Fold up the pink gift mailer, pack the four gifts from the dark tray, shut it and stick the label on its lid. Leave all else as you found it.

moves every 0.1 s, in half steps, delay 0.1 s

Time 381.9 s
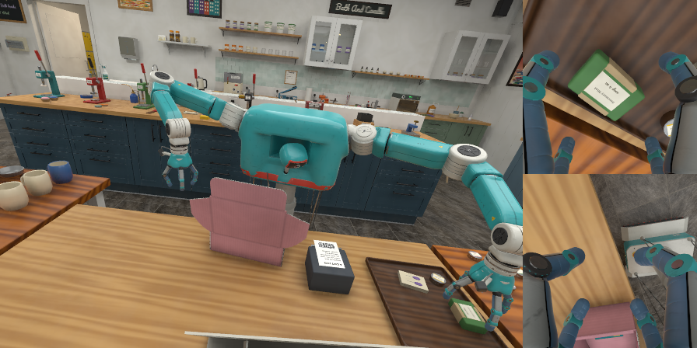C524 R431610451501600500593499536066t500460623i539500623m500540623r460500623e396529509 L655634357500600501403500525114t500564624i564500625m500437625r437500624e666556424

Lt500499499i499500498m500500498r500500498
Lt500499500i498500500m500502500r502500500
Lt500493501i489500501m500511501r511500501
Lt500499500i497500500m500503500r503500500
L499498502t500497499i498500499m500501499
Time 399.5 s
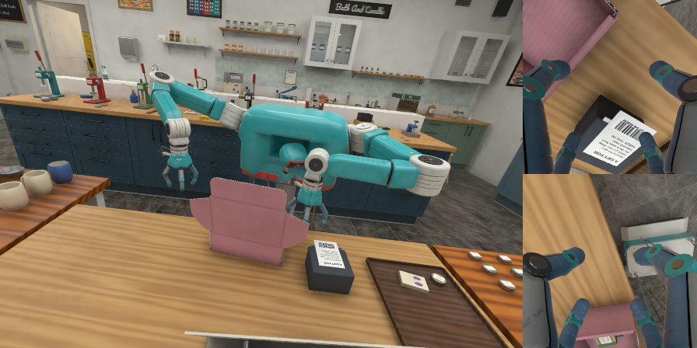C524 R431611451501600500593499536066t500460623i539500623m500540623r460500623e396529509 L551616413500600500524500597097t500555623i556500623m500445623r445500623e623558397

L580496490498502499500
L580494490498504499500
L583494487500504500500
L586498479
L590500472501504498500
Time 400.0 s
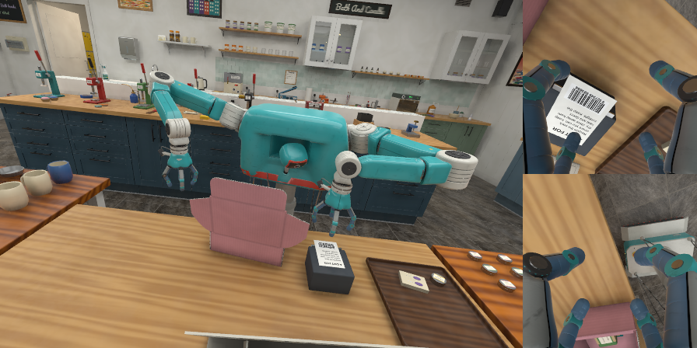C524 R431611451501600500593499536066t500460623i539500623m500540623r460500623e396529509 L573615409500600500527500596097t500555623i556500623m500445623r445500623e647554407

L591502470
L591502468500504500500
L590502468500504500500
L588500467500504500500e550466562
L587500469500506500500
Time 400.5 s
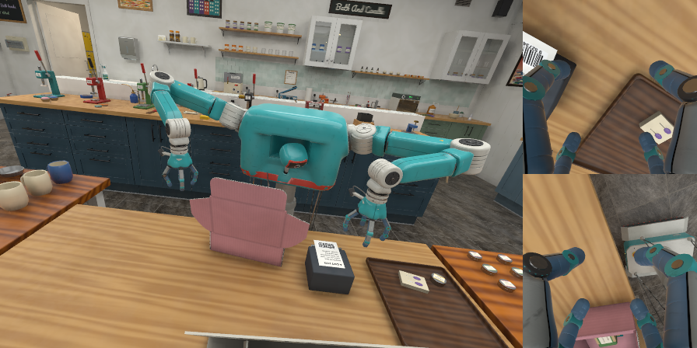C524 R431610451501600500593499536066t500460623i539500623m500540623r460500623e396529509 L598617401500600500530500595097t500555623i556500623m500445623r445500623e666547425

L589502470
L590504472500504500500
L586504471500504500500
L569516473
L548528477
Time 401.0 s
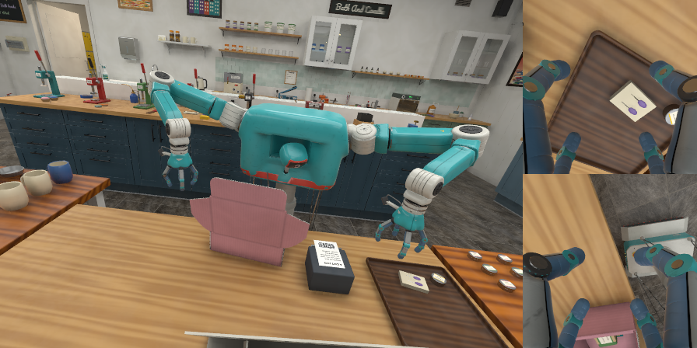C524 R431611451501600500593499536066t500460623i539500623m500540623r460500623e396529509 L621619392500600500534500594097t500555623i556500623m500445623r445500623e673541438

L539536478
L538538477
L537536479
L534530480
L521516488
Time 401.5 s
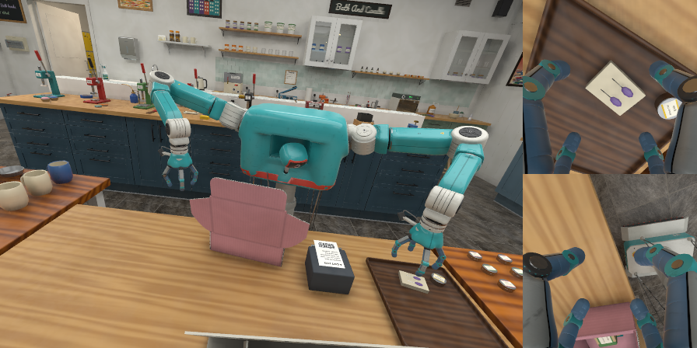C524 R431611451501600500593499536066t500460623i539500623m500540623r460500623e396529509 L632629386500600501534500594097t500555623i556500623m500445623r445500623e673545437

L506504496
L500498500498500499500
hold
hold
L503512499
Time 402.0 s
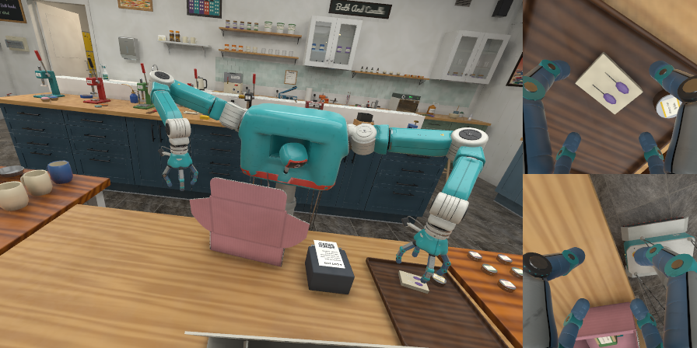C524 R431611451501600500593499536066t500460623i539500623m500540623r460500623e396529509 L634631385500600500534500594097t500555623i556500623m500445623r445500623e673545437

L503528497
L505536498
L504536499
L504528501
L502518501
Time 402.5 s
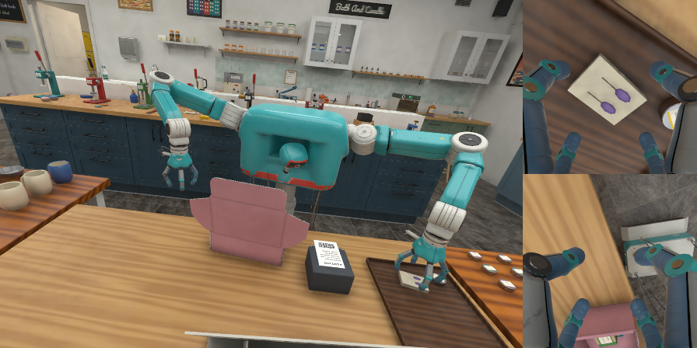C524 R431611451501600500593499536066t500460623i539500623m500540623r460500623e396529509 L635639384500600500534500594097t500555623i556500623m500445623r445500623e673550434

L500514500
L498512499
L500512500
L499512502
L499508502
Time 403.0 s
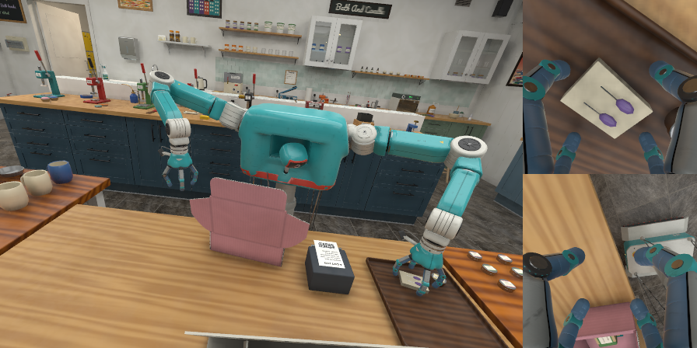C524 R431611451501600500593499536066t500460623i539500623m500540623r460500623e396529509 L635644384500600500534500594097t500555623i556500623m500445623r445500623e672552433

hold
hold
Lt500494500i496500500m500505500r504500500
Li489500500r510500500
Lm500506500r510500500
Li496500500m500506500r505500500
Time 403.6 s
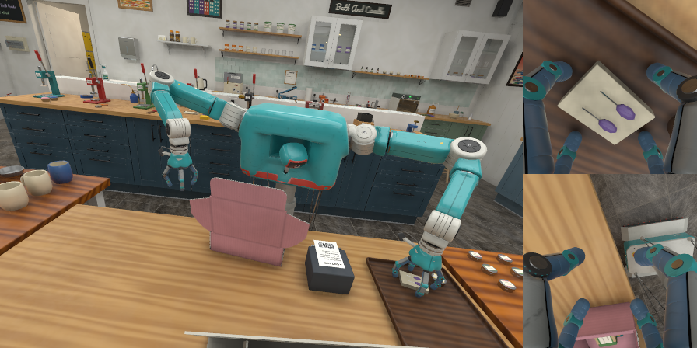C524 R431611451501600500593499536066t500460623i539500623m500540623r460500623e396529509 L635645384500600500534500594088t500551623i550500623m500449623r450500623e672553433

Li497500500m500505500r503500500
Lt500499500m500504500
Lt500497500
Lt500496500
Lt500498500i496500500m500504500r504500500
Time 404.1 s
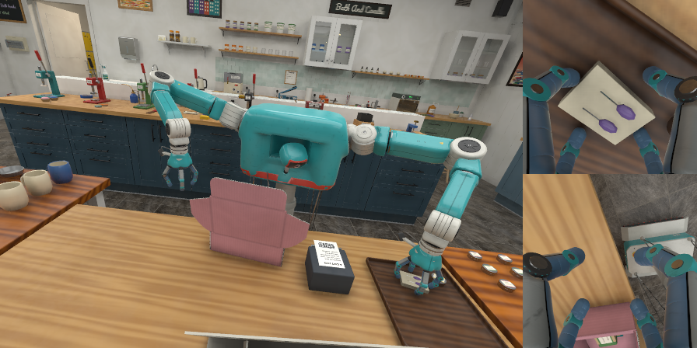C524 R431611451501600500593499536066t500460623i539500623m500540623r460500623e396529509 L635645384500600500534500594079t500547623i545500623m500454623r455500623e672553433

Lt500495500i490500499m500510499r510500499
Lt500498500i497500500m500503500r503500500
Lt500494500i493500499m500506500r507500499
Lt500492499i488500498m500509499r512500498
Lt500492499i486500498m500511499r514500498
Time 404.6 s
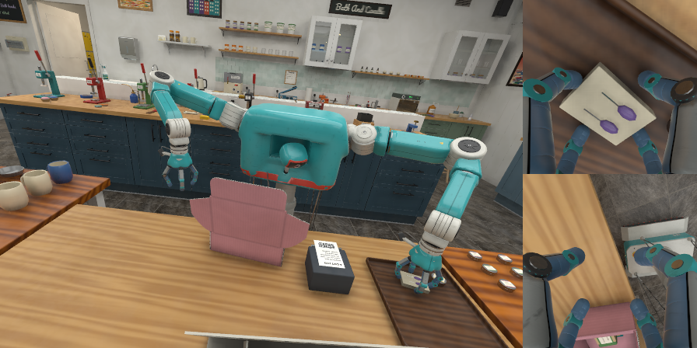C524 R431611451501600500593499536066t500460623i539500623m500540623r460500623e396529509 L635645384500600500534500594064t500540623i542500623m500463623r458500623e672553433

Li487500498
Lm500505499
hold
hold
hold
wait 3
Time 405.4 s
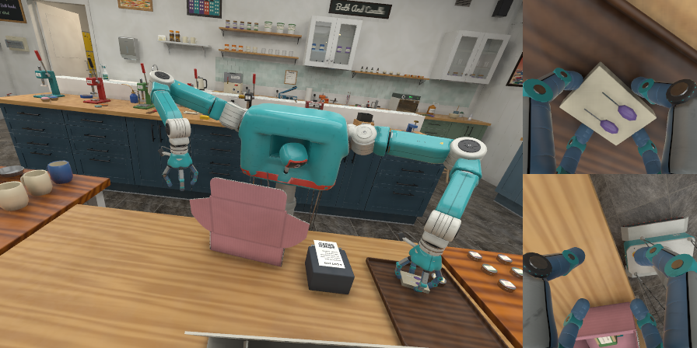C524 R431611451501600500593499536066t500460623i539500623m500540623r460500623e396529509 L635645384500600500534500594055t500536622i542500623m500467622r459500623e672553433

hold
hold
hold
hold
hold
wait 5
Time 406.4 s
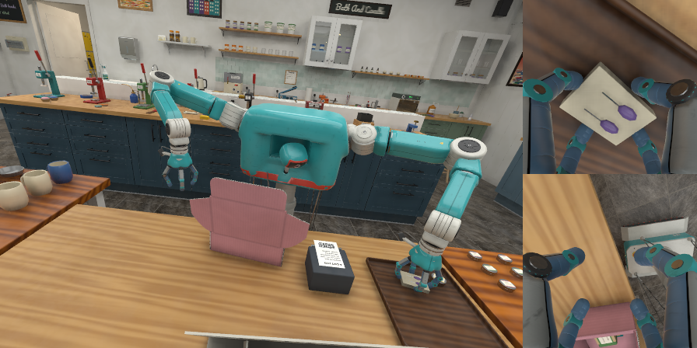C524 R431611451501600500593499536066t500460623i539500623m500540623r460500623e396529509 L635645384500600500534500594055t500536622i542500623m500467622r459500623e672553433

hold
hold
hold
hold
hold
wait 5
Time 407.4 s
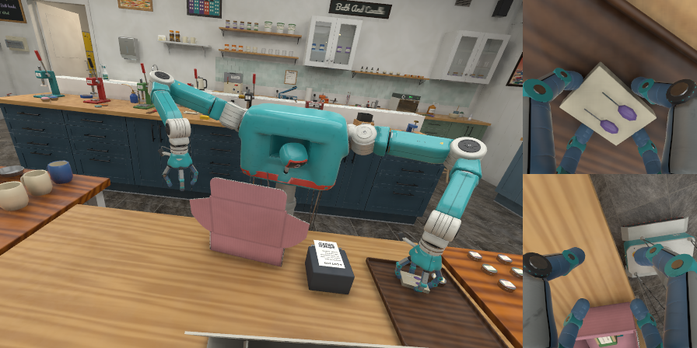C524 R431611451501600500593499536066t500460623i539500623m500540623r460500623e396529509 L635645384500600500534500594055t500536622i542500623m500467622r459500623e672553433

hold
hold
hold
hold
hold
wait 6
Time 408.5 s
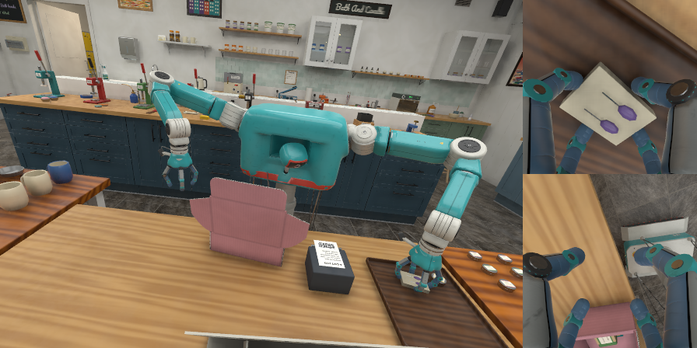C524 R431611451501600500593499536066t500460623i539500623m500540623r460500623e396529509 L635645384500600500534500594055t500536622i542500623m500467622r459500623e672553433

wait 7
Lt500503500i492500499m500499500r508500499
Lt500501500i488500498m500503499r511500498
Lt500499500m500504499r512500498
Li487500498m500505499r513500498
hold
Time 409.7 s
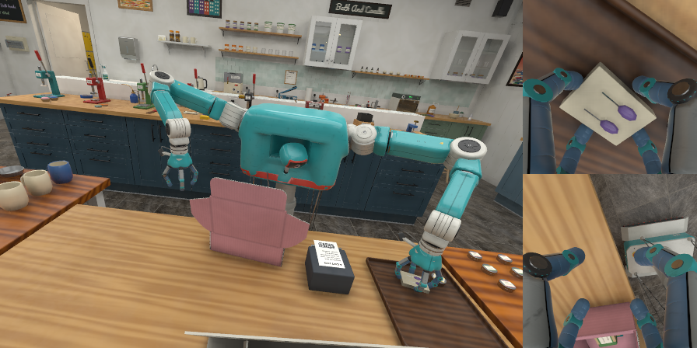C524 R431611451501600500593499536066t500460623i539500623m500540623r460500623e396529509 L635645384500600500534500594056t500536622i542500623m500467622r458500623e672553433

hold
hold
hold
hold
hold
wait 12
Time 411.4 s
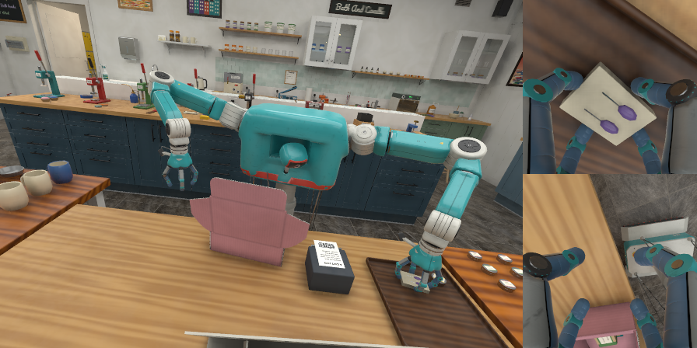C524 R431611451501600500593499536066t500460623i539500623m500540623r460500623e396529509 L635645384500600500534500594055t500535622i542500623m500467622r458500623e672553433

hold
hold
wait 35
L499490502
L499486502
L500484500
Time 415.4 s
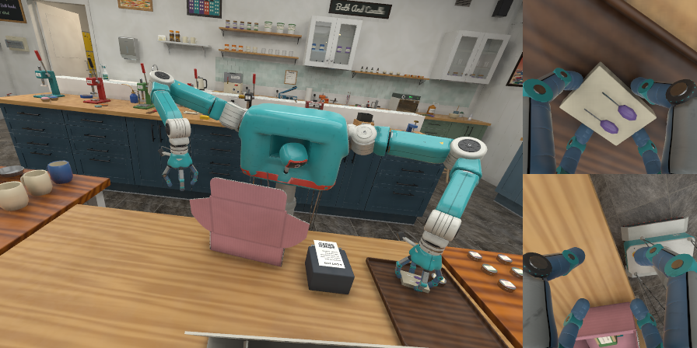C524 R431611451501600500593499536066t500460623i539500623m500540623r460500623e396529509 L635644384500600500534500594055t500535622i542500623m500467622r458500623e672552433

L500482500
L502470501
L502458501
L502452501
L499454502
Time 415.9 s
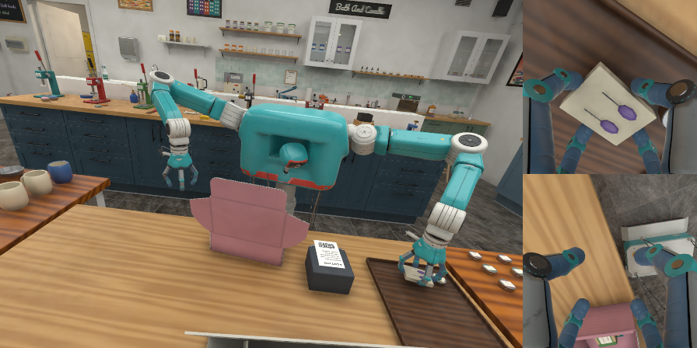C524 R431611451501600500593499536066t500460623i539500623m500540623r460500623e396529509 L635636384500600500534500594055t500535622i542500623m500467622r458500623e673548435

L500470500
L500486500
hold
hold
hold
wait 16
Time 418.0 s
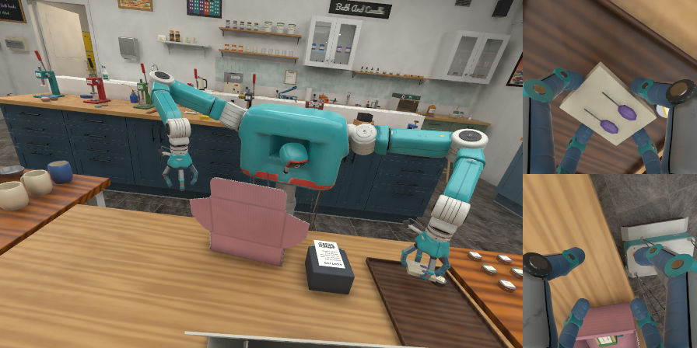C524 R431611451501600500593499536066t500460623i539500623m500540623r460500623e396529509 L635632384500600500534500594055t500535622i542500623m500467622r458500623e673546436

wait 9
L499494504
L490482511
L479468518
L473460522
L472458524500498500500
L472458524
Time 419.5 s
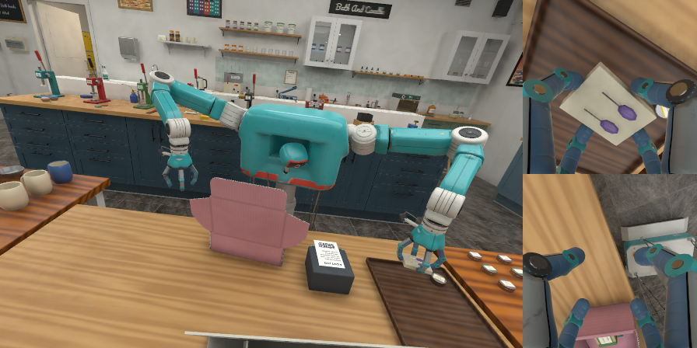C524 R431611451501600500593499536066t500460623i539500623m500540623r460500623e396529509 L630626388500600500534500594055t500535622i542500623m500467622r458500623e674543439

L474460525
L474460525
L470462526500498500500
L447472526e491496482
L424484529502496501500e480510459
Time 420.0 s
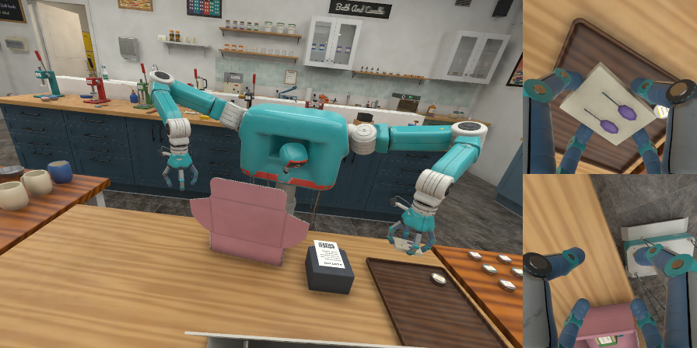C524 R431610451501600500593499536066t500460623i539500623m500540623r460500623e396528508 L622616395500600499533500595055t500535622i542500623m500467622r458500623e673540439

L412492529e474522447
L412496529500496500500e466528439
L414492529500496500500
L414492529500496500500
L412494529500496500500
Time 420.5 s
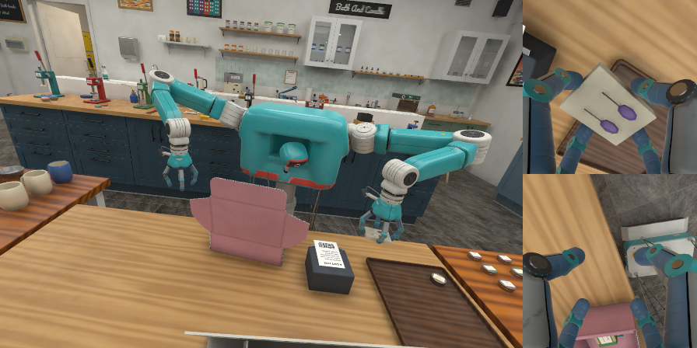C524 R431610451501600500593499536066t500460623i539500623m500540623r460500623e396528508 L598615402500600500529500596055t500535622i542500623m500467622r458500623e664547422

L410492528
L411492530500496500500e427522435
L412490529e420516436
L416492522499496502500
L420496517
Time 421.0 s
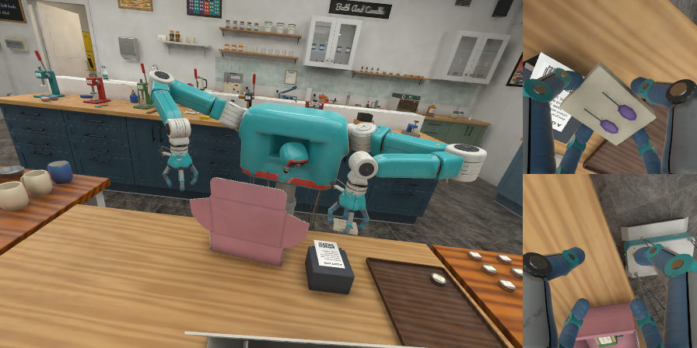C524 R431611451501600500593499536066t500460623i539500623m500540623r460500623e396529509 L574614410501600500526500596055t500535622i542500623m500467622r459500623e644553405

L423498515500498500500
L423500515500498500500
L421500513500496500500
L421500513
L423498514499498502500
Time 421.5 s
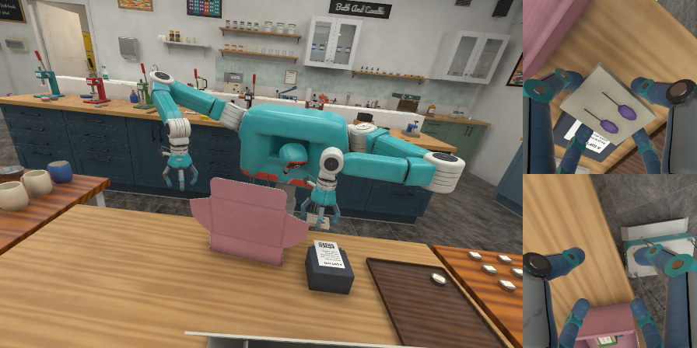C524 R431611451501600500593499536066t500460623i539500623m500540623r460500623e396529509 L553614413501600500523500597055t500535622i542500623m500467622r459500623e620558396

L423498515499498502500
L423498515500498500500
L423496515500498500500
L423496515499498502500
L423498515499496502500
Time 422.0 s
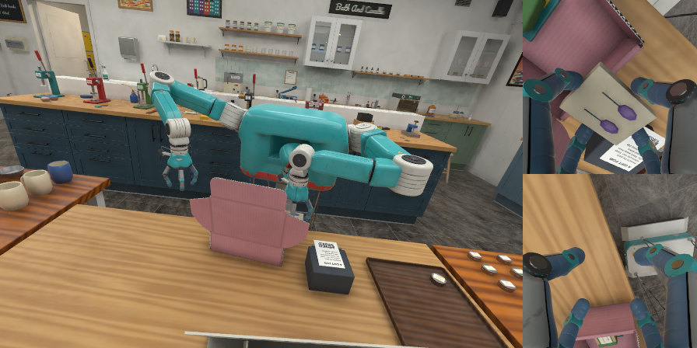C524 R431611451501600500593499536066t500460623i539500623m500540623r460500623e396529509 L531614417501600500521500598055t500535622i542500623m500467622r459500623e598559395

L424500512
L427502509
L432504506
L433504504
L432502506
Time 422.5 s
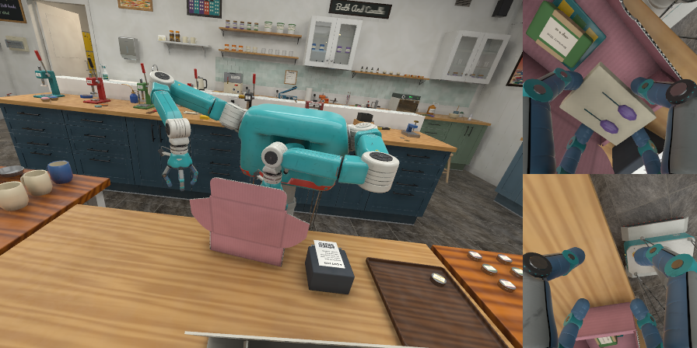C524 R431611451501600500593499536066t500460623i539500623m500540623r460500623e396529509 L511616419501600500520500598055t500535622i542500623m500467622r459500623e578560399

L432500508
L432500508
L436500507
L460498505
L489500502
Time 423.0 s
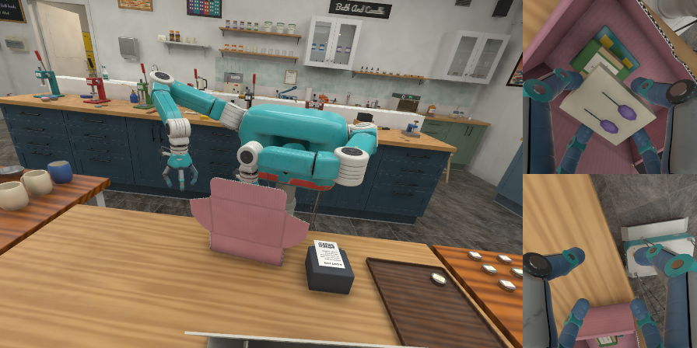C524 R431611451501600500593499536066t500460623i539500623m500540623r460500623e396529509 L493617421500600500520500598055t500535622i542500623m500467622r459500623e563560406

L500516500
L501536498
L499546502
L499546504
L499546502
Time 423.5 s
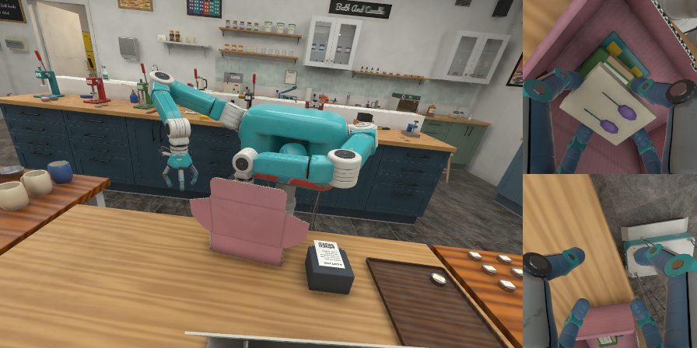C524 R431611451501600500593499536066t500460623i539500623m500540623r460500623e396529509 L493625420500600500520500598055t500535622i542500623m500467622r459500623e563565407

L500542500
L499530502
L499514502
L500508500
L502508501
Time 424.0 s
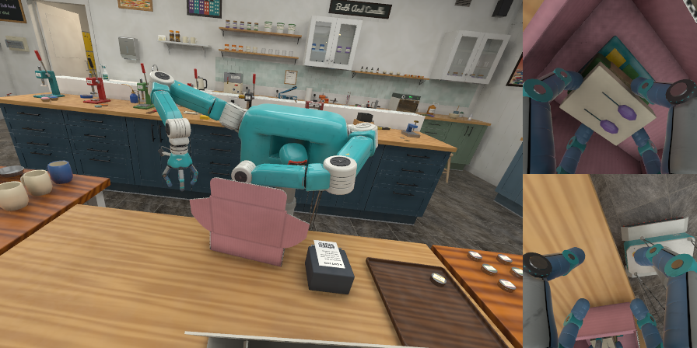C524 R431611451501600500593499536066t500460623i539500623m500540623r460500623e396529509 L492634420500600500520500598055t500535622i542500623m500467622r459500623e562570408

L502508501
L501506503
L499506502
L500506500
L500504500
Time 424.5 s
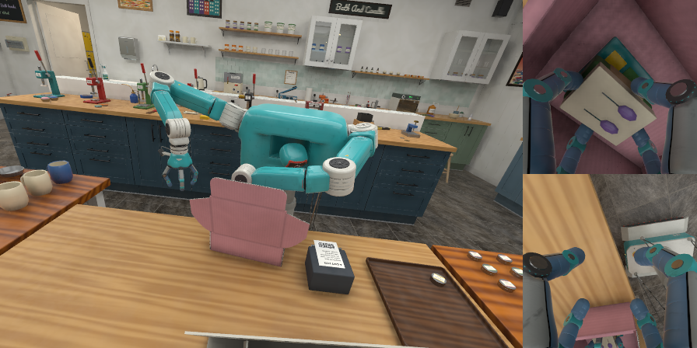C524 R431610451501600500593499536066t500460623i539500623m500540623r460500623e396529509 L492637420500600500520500598055t500535622i542500623m500467622r458500623e562571409

hold
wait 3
Li488500498m500503499r512500498
Lt500498499i485500497m500506498r516500497
Li484500497m500507498
hold
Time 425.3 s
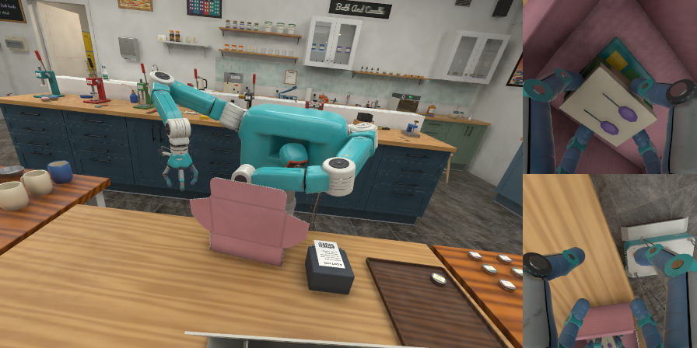C524 R431611451501600500593499536066t500460623i539500623m500540623r460500623e396529509 L492637420500600500520500598053t500534621i541500623m500468621r459500623e562571409

Lt500499500
hold
Lt500500501i486500498m500505499r515500498
Lt500504501i492500499m500499500r508500499
Lt500508501i499500500m500492501r501500500
Lt500509501i501500501m500490502r499500501
Li501500501m500490502r499500501
Lm500495501
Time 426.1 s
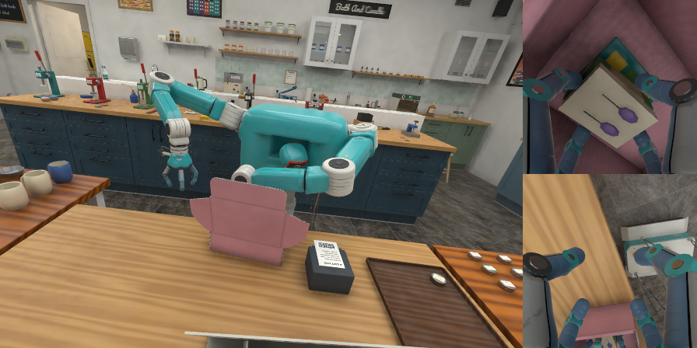C524 R431611451501600500593499536066t500460623i539500623m500540623r460500623e396529509 L492638420500600500520500598070t500542623i543500623m500459623r456500623e562571409

Lt500507500i507500500m500492500r493500500
Lt500510500i512500500m500490500r488500500
Li513500499
Li506500500r495500500
Li501500500
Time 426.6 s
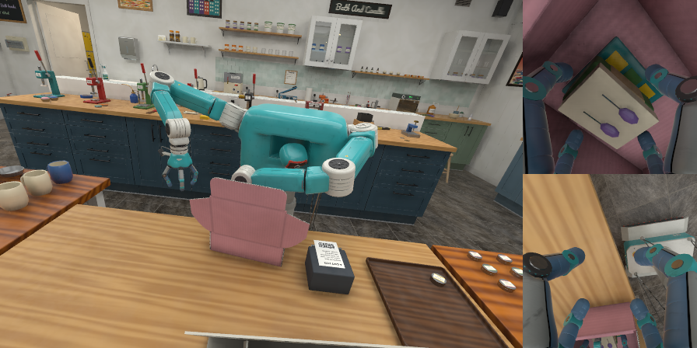C524 R431611451501600500593499536066t500460623i539500623m500540623r460500623e396529509 L492638420500600500520500598091t500553623i555500623m500448624r446500624e562571409

Li498500500r501500500
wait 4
L501484503
L503458503
L503442503
L502440501
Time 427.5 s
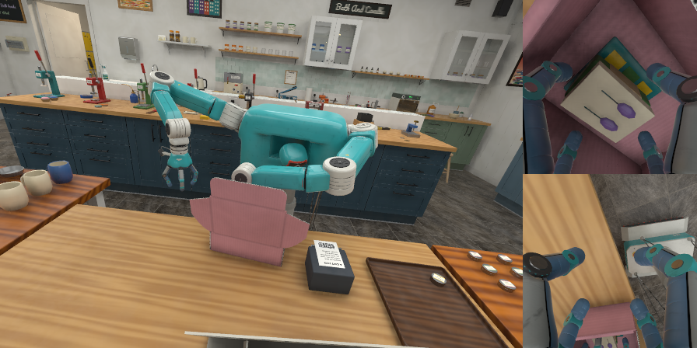C524 R431611451501600500593499536066t500460623i539500623m500540623r460500623e396529509 L493632421500600500520500598092t500553623i553500623m500448624r446500624e563567407

L500438500
L501438503
L503452503
L501476503
hold
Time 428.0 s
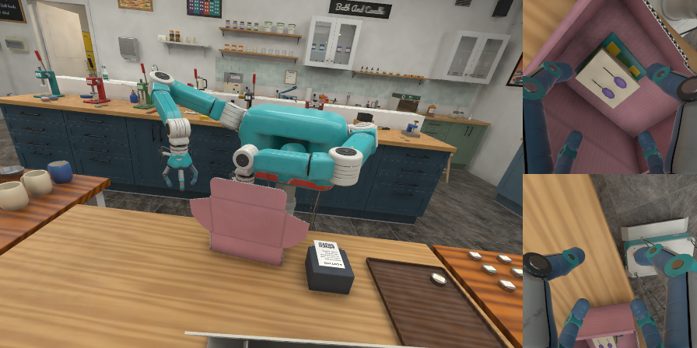C524 R431611451501600500593499536066t500460623i539500623m500540623r460500623e396529509 L493619421500600500520500598092t500553623i553500623m500447624r446500624e563560406

hold
hold
L534494499
L568492494500498500500
L582490490500494500500
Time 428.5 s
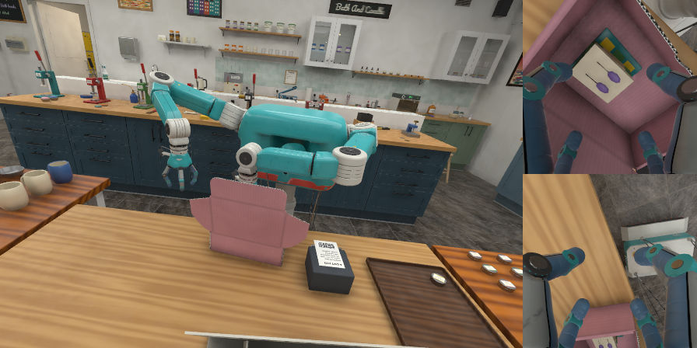C524 R431611451501600500593499536066t500460623i539500623m500540623r460500623e396529509 L500618420500600500519500598092t500553623i553500623m500447624r446500624e570560403

L582490490
L581490492501496498500
L581492492501496498500
L579492492500496500500
L579492492500494500500t500498500i498500500m500502500r503500500
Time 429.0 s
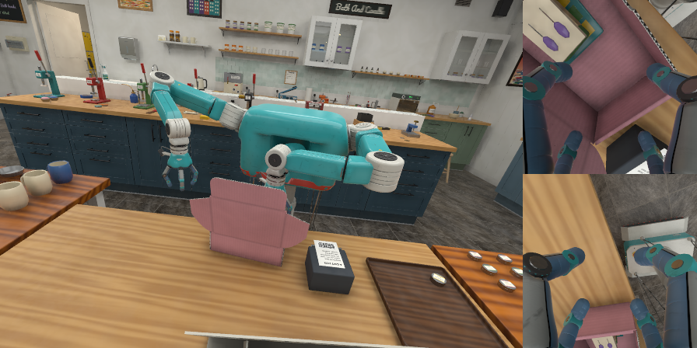C524 R431611451501600500593499536066t500460623i539500623m500540623r460500623e396529509 L522617417500600500515500599092t500553623i553500623m500447624r446500624e591559396

L579492493500490500500t500497500i494500500m500504500r504500500e579504492
L580494494501488498500i497500500m500502500r502500500
L582496488501486498500i497500500m500502500r502500500
L583496487500484500500t500494500i491500500m500508500r509500500
L581496486500484500500t500497500i497500500m500503500r504500500
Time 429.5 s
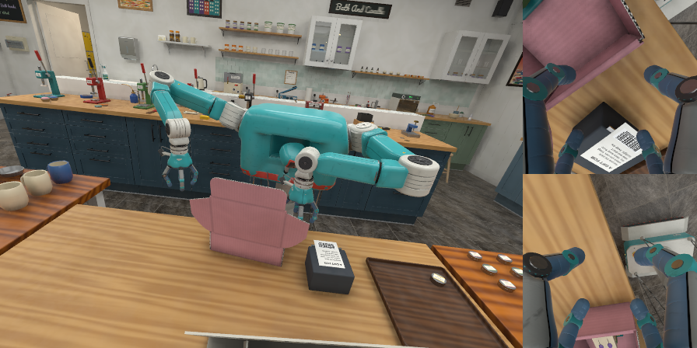C524 R431611451501600500593499536066t500460623i539500623m500540623r460500623e396529509 L544616415500600500504500600084t500549623i548500623m500451624r451500624e614559395

L581494486501484498500t500499500i496500500m500504500r503500500
L582494488501486498500t500493500i489500499m500510499r510500499
L582494488500486500500t500499500i497500500m500503500r503500500
L580494488500484500500t500494499i491500499m500508499r509500499
L581496486500484500500t500499500i504500500m500498500r498500500
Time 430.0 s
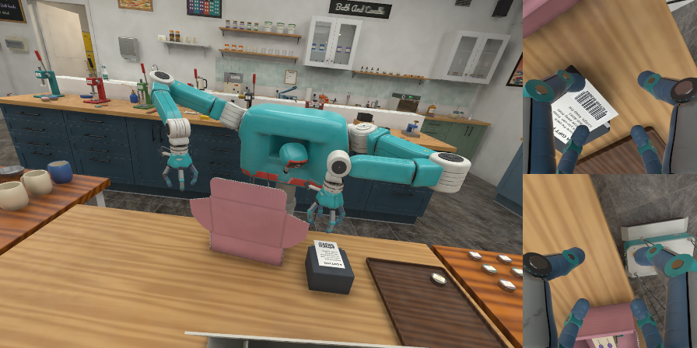C524 R431611451501600500593499536066t500460623i539500623m500540623r460500623e396529509 L566615411500600500489500599070t500543623i539500623m500460623r460500623e638556402

L584500483500484500500t500499500
L589502480500484500500t500501500m500496500
L591504483501484498500t500501500
L590504485501484498500
L589502482500484500500
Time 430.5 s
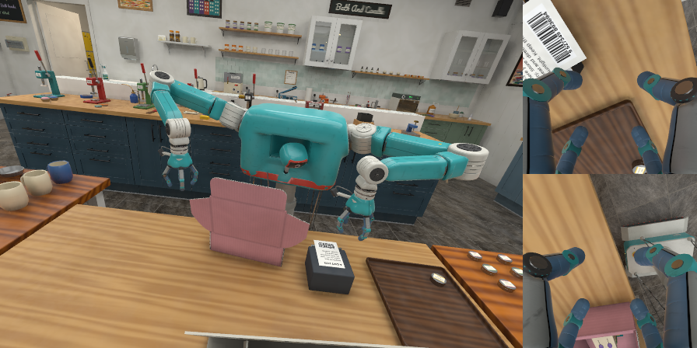C524 R431611451501600500593499536066t500460623i539500623m500540623r460500623e396529509 L590617406500600500474500597072t500543623i543500623m500457623r458500623e660551418

L589500480500484500500
L589502480500484500500
L589502482500484500500
L591502483500484500500
L591502481501484498500
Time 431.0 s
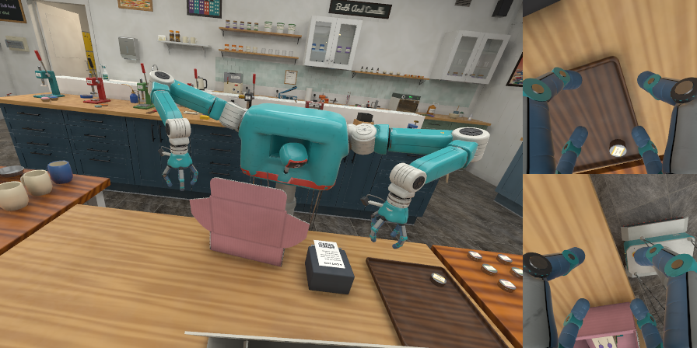C524 R431611451501600500593499536066t500460623i539500623m500540623r460500623e396529509 L615618401499600500460500592072t500543623i543500623m500457623r458500623e673542437

L591502481501484498500
L591502483498484499500
L590504485498484499500
L588506484500484500500
L572516481
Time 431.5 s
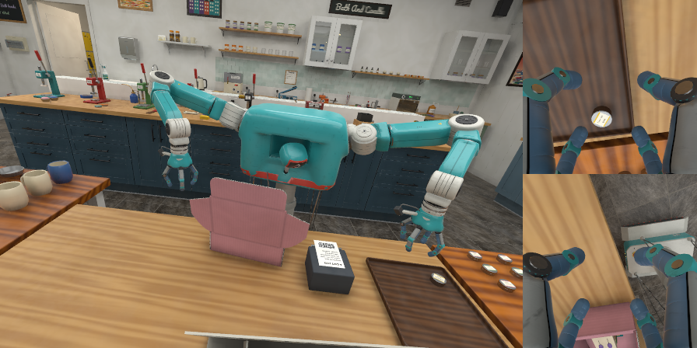C524 R431610451501600500593499536066t500460623i539500623m500540623r460500623e396529509 L639620396500600500446500584072t500543623i543500623m500457623r458500623e676535449

L553528476
L545536475
L545536475
L545536475
L542532476
